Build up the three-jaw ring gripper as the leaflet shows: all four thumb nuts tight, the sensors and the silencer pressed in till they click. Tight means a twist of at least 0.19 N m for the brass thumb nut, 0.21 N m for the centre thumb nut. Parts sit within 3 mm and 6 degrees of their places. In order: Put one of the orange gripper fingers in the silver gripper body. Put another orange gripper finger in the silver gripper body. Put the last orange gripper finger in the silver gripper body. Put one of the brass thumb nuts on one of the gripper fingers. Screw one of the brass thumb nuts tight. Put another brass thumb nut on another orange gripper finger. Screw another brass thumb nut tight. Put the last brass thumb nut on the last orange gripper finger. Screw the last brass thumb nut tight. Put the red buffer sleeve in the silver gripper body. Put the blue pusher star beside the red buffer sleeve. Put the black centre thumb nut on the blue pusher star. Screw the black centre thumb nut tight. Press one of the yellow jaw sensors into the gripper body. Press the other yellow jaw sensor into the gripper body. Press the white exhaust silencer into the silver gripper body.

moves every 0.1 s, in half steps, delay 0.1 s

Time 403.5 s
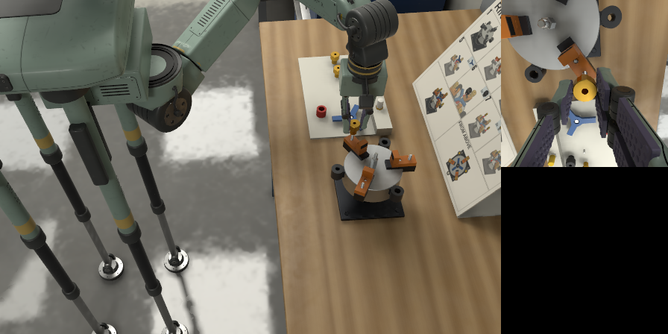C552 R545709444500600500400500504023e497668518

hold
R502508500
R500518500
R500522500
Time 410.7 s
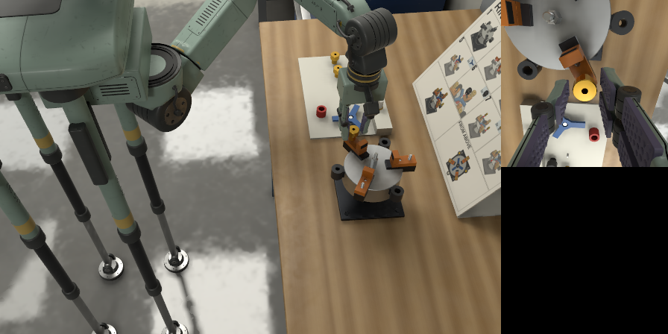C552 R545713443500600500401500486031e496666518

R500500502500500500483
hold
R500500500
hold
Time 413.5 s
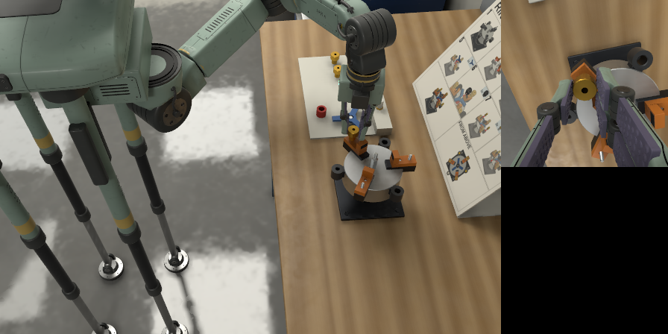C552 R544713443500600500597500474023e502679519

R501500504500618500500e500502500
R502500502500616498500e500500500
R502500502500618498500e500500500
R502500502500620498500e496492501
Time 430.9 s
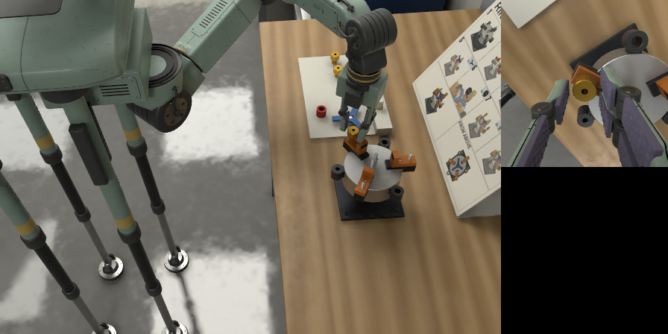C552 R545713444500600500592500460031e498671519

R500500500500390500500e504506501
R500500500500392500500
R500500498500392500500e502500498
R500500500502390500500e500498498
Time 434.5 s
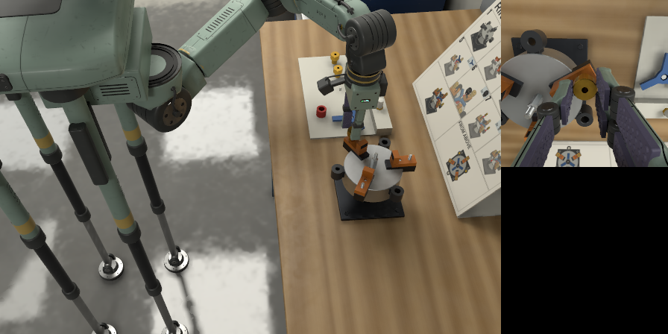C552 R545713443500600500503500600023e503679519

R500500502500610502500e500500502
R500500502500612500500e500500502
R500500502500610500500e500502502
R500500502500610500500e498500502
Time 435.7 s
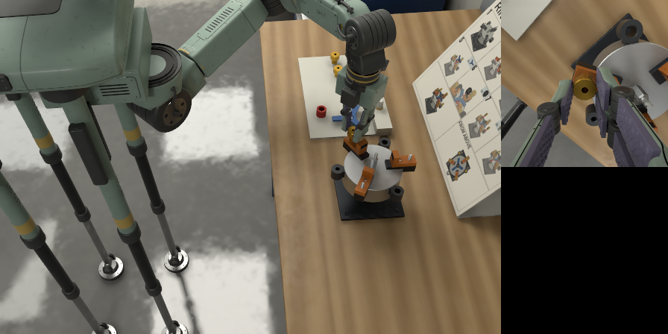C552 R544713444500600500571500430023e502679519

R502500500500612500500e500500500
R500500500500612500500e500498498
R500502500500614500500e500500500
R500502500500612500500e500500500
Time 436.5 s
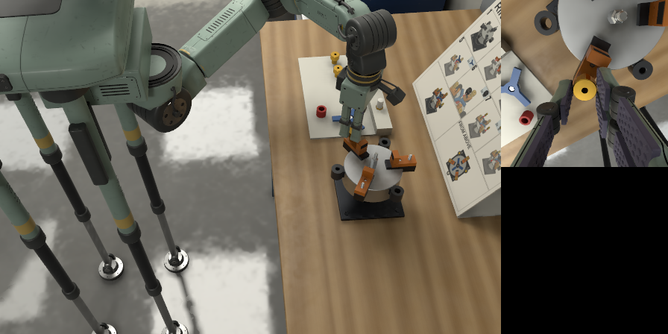C552 R545713444500600500446500416024e503680519

R502500500500502500510
R502500500500502500507e496494501
hold
hold
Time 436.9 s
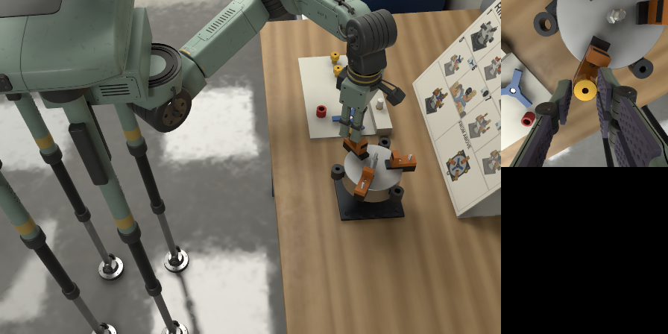C552 R545714444500600500445500416029e503680519

R498498500
R500484500
R499468506500498500500
R501456529500484500500
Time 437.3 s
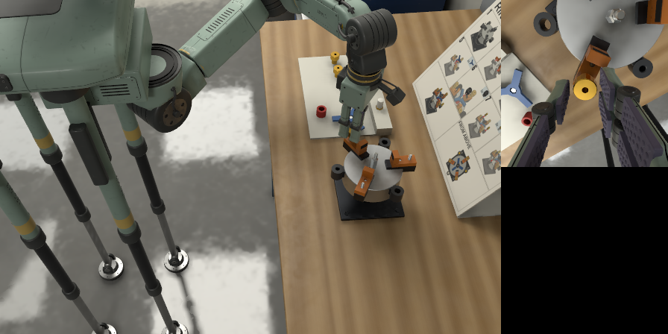C552 R545712444500600500445500416030e503679518

R502458555500466500507e465476526
R504480584500434500500e442476546
R504508598500410500500e430484556
R504526607500394500500e426492559
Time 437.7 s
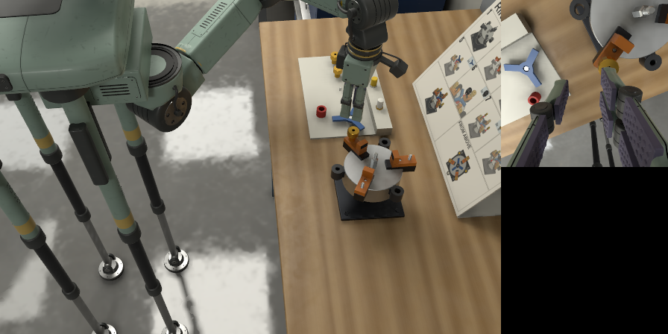C552 R545705454500600500467500406036e496675523

R505532603500394500500e427492551
R505536605500390500500e426492545
R503538604502390500500e428490537
R503538604502392500500e433492532
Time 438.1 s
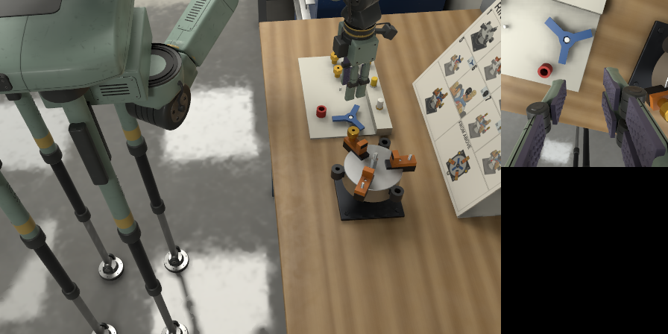C552 R546711475500600500541500409037e481673534

R505538605502390500500e438492527
R505540605500390500500e450512527
R505540603500392500500e458526529
R503540600500394500500e461520523
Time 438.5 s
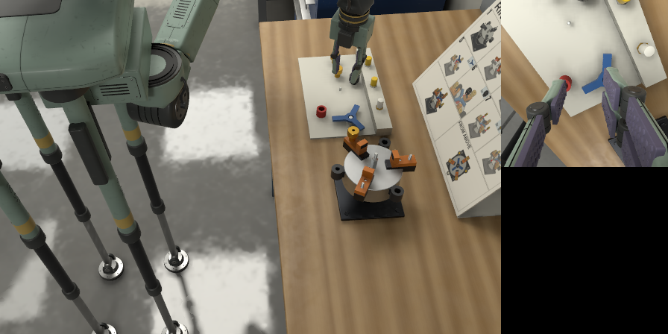C552 R546719497500600500593500463037e468673540

R503540600502394500500e461504515
R503544594502402500500e468502510
R503548580502420498500e477524516
R503548551502452498500e490542519
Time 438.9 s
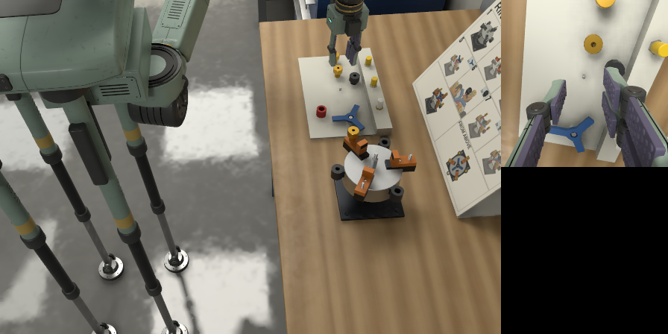C552 R546728517499600499593501536037e461676543

R501542525e497540516
R501524506500498500500
R500510500
hold
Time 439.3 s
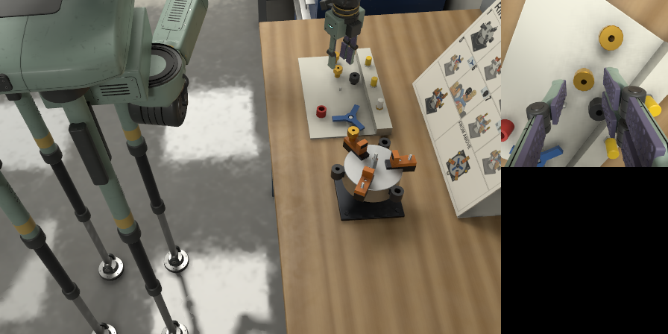C552 R546736524500600500584500555037e459683546

hold
R500512500
R500524500
R500528500
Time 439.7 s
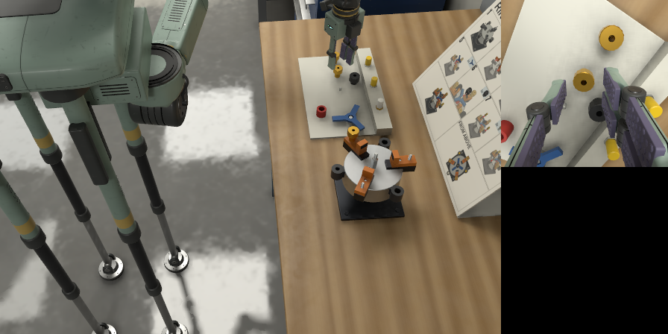C552 R547737524500600500584500555037e459684547

R500524498
R500514498
R500506500
hold
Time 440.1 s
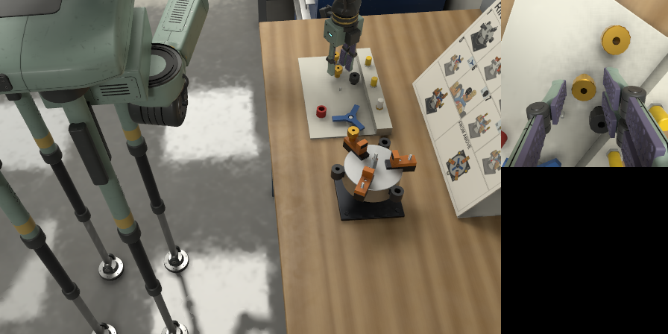C552 R547742524500600500584500555037e459686547

R500500500500500500476
hold
hold
hold
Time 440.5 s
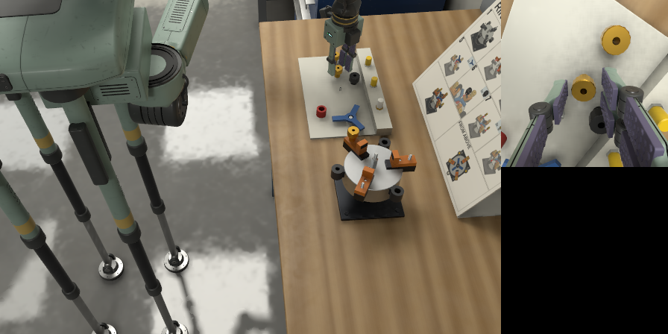C552 R547742524500600500584500555031e459686547

hold
hold
hold
hold
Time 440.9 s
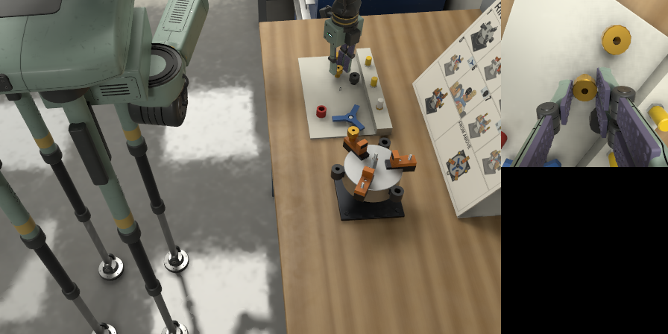C552 R546742524500600500584500555024e459686547

hold
hold
R500484500
R500464500500498500500e497476493
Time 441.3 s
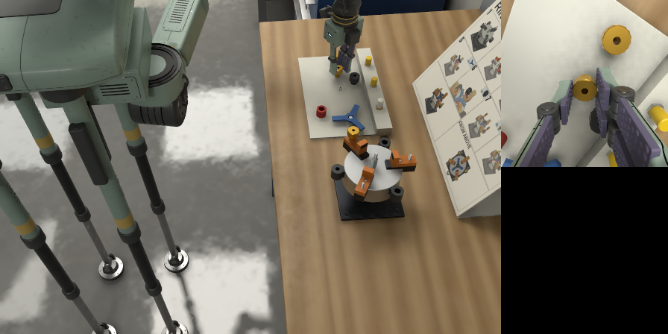C552 R546742524500600500584501555023e460686547

R500436498502488500500e498460487
R502418490502474500500e503450482
R511414461500450500500e517444475
R519424432500428500500e532454471
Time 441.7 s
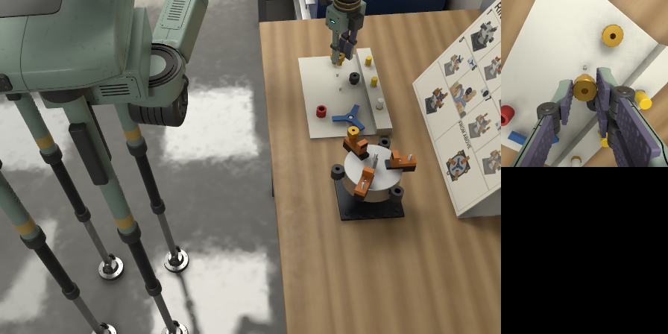C552 R547728523500600500576500565023e460680545

R523442411500418500500e548472470
R527454399500416500500e560490473
R527460397500418500500e561484467
R528460393500416500500e566488462
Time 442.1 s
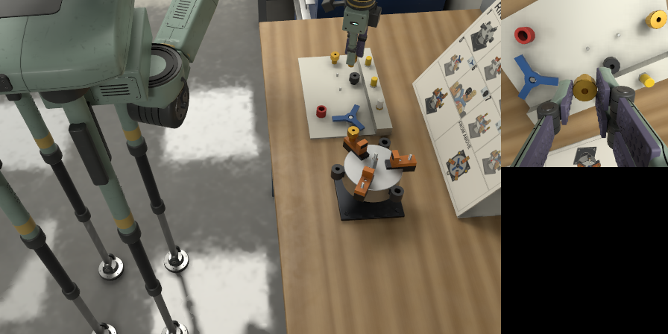C552 R552717504500600500529500596023e469673539

R528460395500414500500e561478455
R527462397498416500500e564486453
R526462397498416498500e562488451
R528462393498414498500e568492444
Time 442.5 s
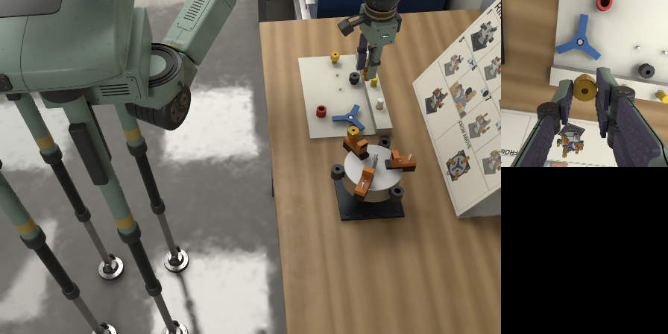C552 R558709483500600500470500595023e482669530

R528464395500414500500e563486437
R529468391500414500500e564488429
R528478393500416498500e560492428
R528486393500418498500e559498426
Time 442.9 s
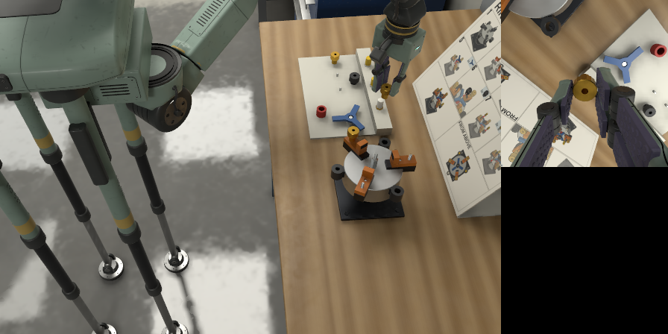C552 R564702461499600501421499562023e496666517

R529494389498416498500
R529500391498418498500e552506420
R526514403500426498500e546512427
R522530417500438500500e536512440
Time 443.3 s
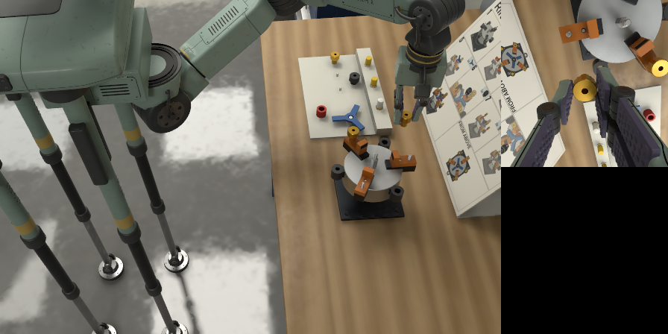C552 R571701436500600501400500502023e510667497

R514540448500462500500
R506540477498484498500
R503526496
R500510500
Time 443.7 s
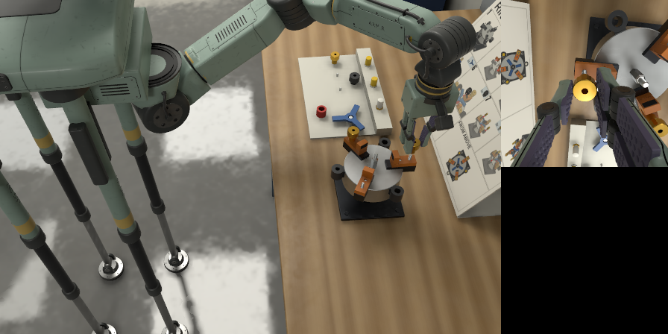C552 R573708429500600501401500484023e514669493

hold
hold
R500508502
R500518500500502500500
R502522500
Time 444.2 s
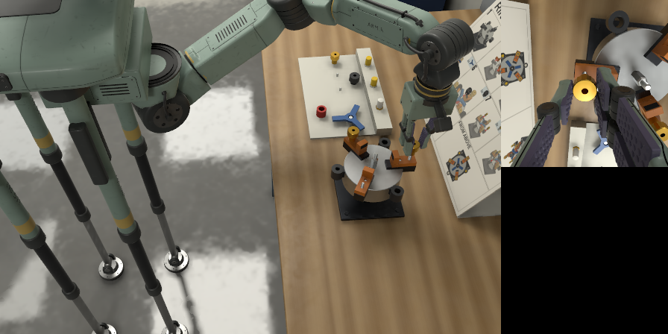C552 R573710429500600500401500485023e514670494

R502518500
R500512500
hold
hold
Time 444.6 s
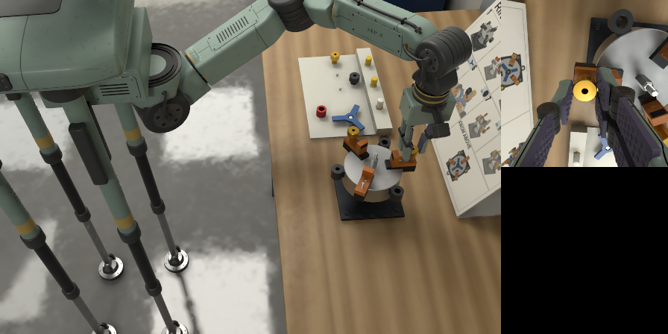C552 R573713429500600500401500485023e514672495

R500502500500544500500e502508500
R500502500500590500500
R500502500500612500500e510522500
R500502500500614502500
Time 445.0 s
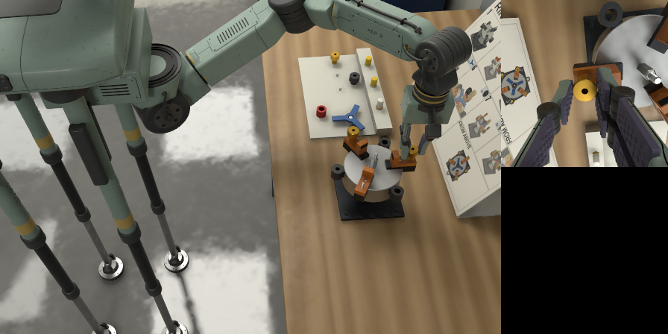C552 R573713429500600500401500515023e515673495

R500502500500614500500e510520500
R498502500500612500500
R498502500500614500500e508518500
R498500500500616502500
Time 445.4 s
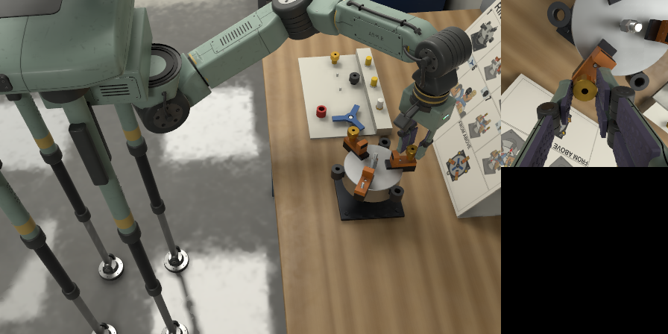C552 R573713429500600500441500581023e517678495

R498500500500616502500e509518498
R498500500500614500500
R498500502500614500500e498494502
R500500502500614500500e496490501
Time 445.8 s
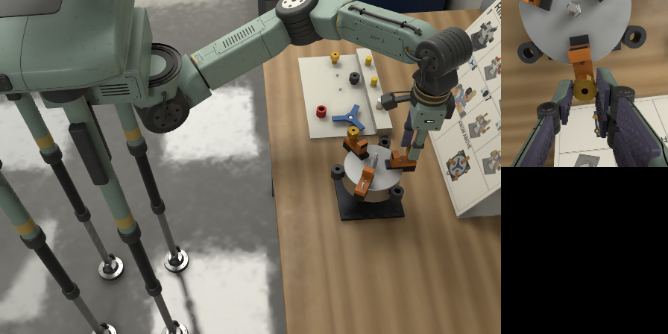C552 R573713429500600500519500598023e518682495

R500500502500614500500
R500500502500614500500e504512499
R500500502500612500500e495492503
R500500502500614500500e496488501
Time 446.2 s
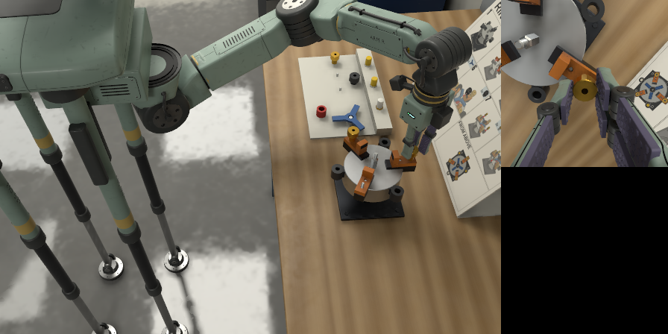C552 R573713429500600500584500554023e518682495

R500500502500614500500
R500500502500614500500e502506500
R500500502500614500500e496490501
R500500502500616500500
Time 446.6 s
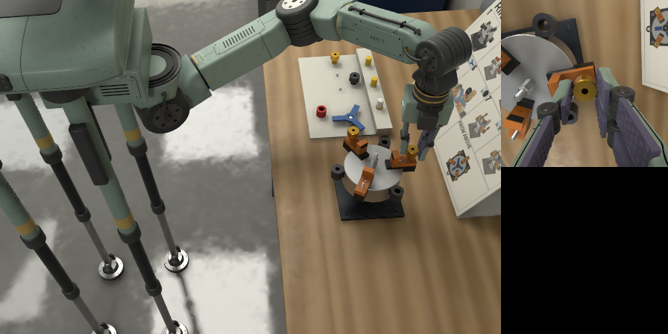C552 R573713429500600500597500477023e518681495

R502500502500612500500e502506498
R502500502500612500500e502504498
R502500500500614498500e496490501
R502500500500614500500e498494500
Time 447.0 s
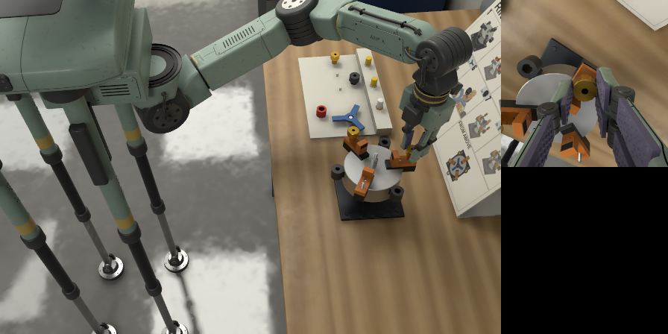C552 R573713429499600500551500414023e518681495

R502500500500616500500
R502500500500608500500e507514497
R502500500500570500500
R500500500500528500500
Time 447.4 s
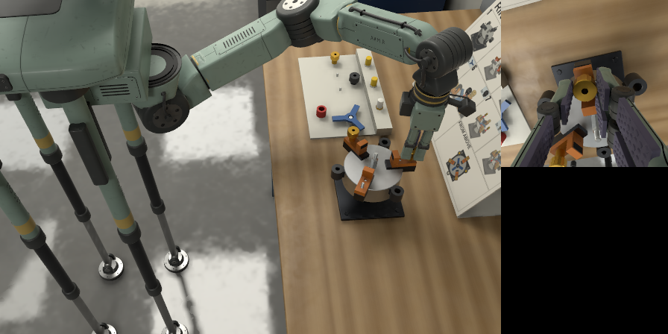C552 R573713429499600500474500403023e519682494

hold
hold
R500500500500500500510
R500500500500500500508
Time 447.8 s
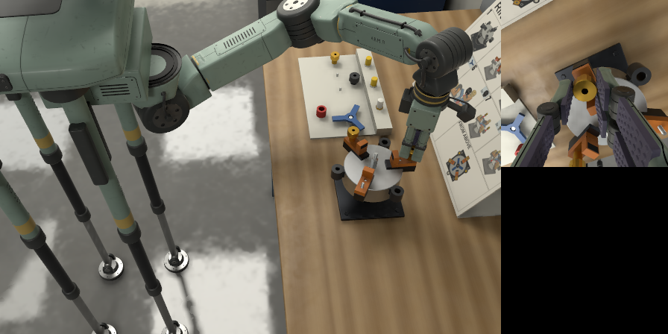C552 R573713429500600500462500407023e519682494

hold
hold
R500500500500492500500
R500500500500454500500
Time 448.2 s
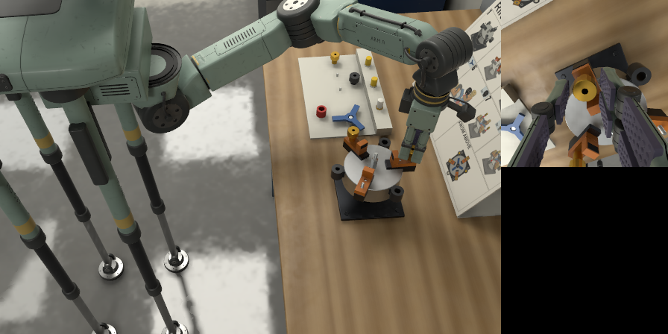C552 R573713429500600500462500407031e519682494

R500500500500412500500e493484503
R500500500500388498500
R500498500500382498500e489478504
R500498500500380500500
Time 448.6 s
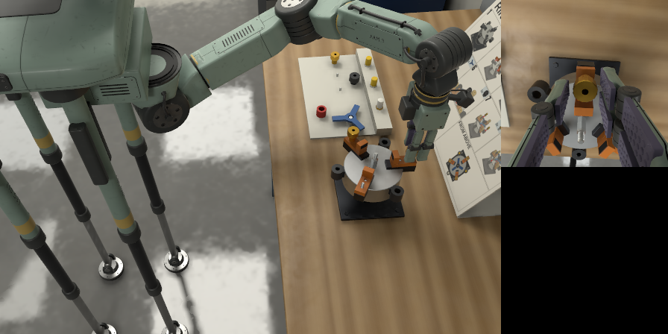C552 R573713429500600500523500403031e518680495

R500500500500382500500e492478500
R500500500500382500500
R500500500500382500500e490476500
R500500500500380500500
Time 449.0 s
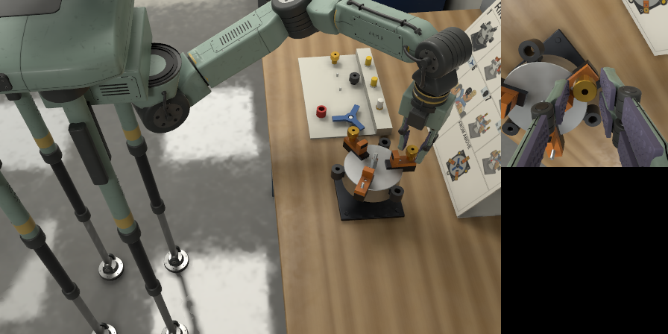C552 R573713429500600500588500452031e516676495

R500500500500382500500e488474500
R500500500500384500500
R500500500500382500500
R500500500500380500500e498496500
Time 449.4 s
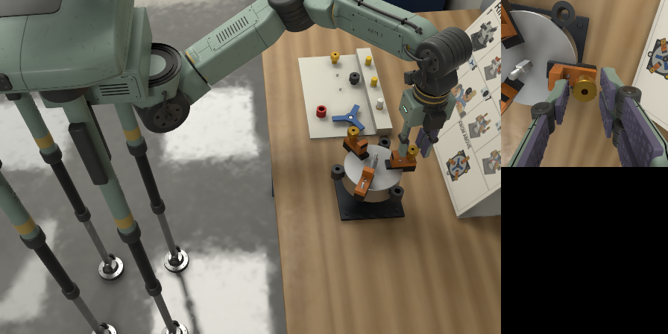C552 R573713429500600500595500532031e514671494

R500500500500380500500
R500500500500382500500e502508500
R500498500500382500500
R500500500500384500500e502502500
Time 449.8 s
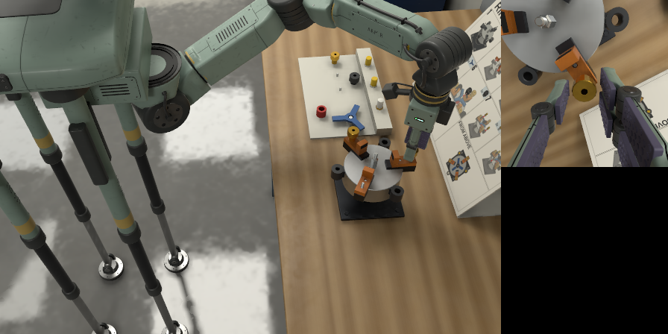C552 R573713429500600500539500592031e514671494

R502500500500380500500
R500500500500380500500
R500500500500384500500e502506500
R500500500500384500500
